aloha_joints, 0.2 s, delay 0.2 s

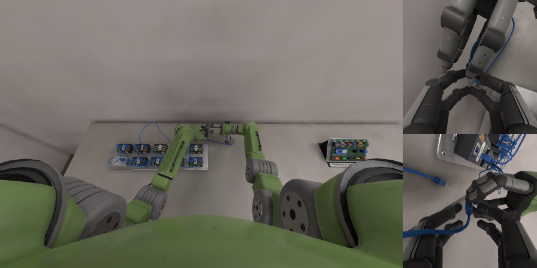R joints 11 4 35 31 104 -98 -109, 553 -47 106, 22 93 -30, -44 37 81, 27, tips 19 -21 147, 18 22 147, -18 22 147, -18 -22 147. L joints -19 -19 41 73 34 -71 50, 533 -14 88, 47 -39 -80, -88 -32 -36, 8, tips 18 12 145, 18 -12 146, -18 -5 145, -18 4 145. Torso joints 809. Base. Head 0 60. Camera 100 -1 838, 49 0 -87, 0 -100 0
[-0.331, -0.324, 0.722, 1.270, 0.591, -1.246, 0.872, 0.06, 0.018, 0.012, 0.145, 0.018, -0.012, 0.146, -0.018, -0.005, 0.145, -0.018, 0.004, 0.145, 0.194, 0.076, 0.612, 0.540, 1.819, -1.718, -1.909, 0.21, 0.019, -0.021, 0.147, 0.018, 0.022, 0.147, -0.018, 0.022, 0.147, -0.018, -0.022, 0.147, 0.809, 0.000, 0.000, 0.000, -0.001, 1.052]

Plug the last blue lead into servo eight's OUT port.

[-0.331, -0.324, 0.723, 1.271, 0.592, -1.246, 0.873, 0.00, 0.019, -0.017, 0.127, 0.017, 0.028, 0.119, -0.018, 0.033, 0.116, -0.018, -0.034, 0.115, 0.194, 0.077, 0.612, 0.540, 1.820, -1.719, -1.909, 0.13, 0.019, -0.016, 0.147, 0.018, 0.017, 0.147, -0.018, 0.017, 0.147, -0.018, -0.017, 0.147, 0.809, 0.000, 0.000, 0.000, -0.003, 1.053]
